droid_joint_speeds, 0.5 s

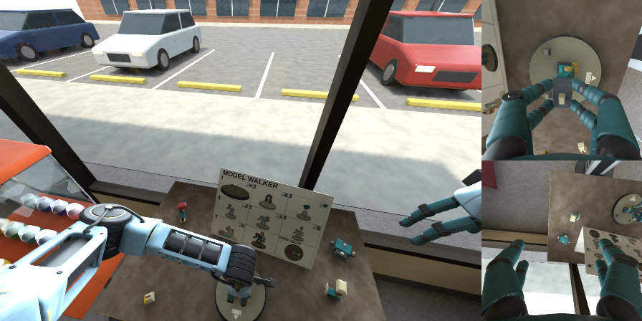R joints 30 106 -15 126 -69 94 121, 337 -372 1264, 0 1 -100, 0 100 1, 108, tips 19 -62 131, 19 63 131, -19 63 131, -19 -63 131. L joints 58 23 -104 113 -133 80 -88, 291 25 938, 7 1 -100, -99 10 -7, 22, tips 19 19 130, 19 -19 130, -19 -19 130, -19 19 130. Torso joints 891. Base. Head 6 42. Camera 137 6 1598, 74 8 -67, 10 -99 0

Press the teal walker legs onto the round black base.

[-0.51, -0.71, 0.27, -0.11, -0.69, 0.17, 0.34, 0.32, 0.000, 0.019, 0.002, 0.000, -0.021, 0.002, 0.000, -0.021, 0.002, 0.000, 0.021, 0.002, 0.06, 0.04, 0.04, 0.09, 0.06, 0.06, 0.00, 0.60, 0.000, 0.035, 0.004, 0.000, -0.045, 0.008, 0.000, -0.046, 0.009, 0.000, 0.044, 0.008, 0.000, 0.000, 0.000, 0.000, 0.00, 0.00]
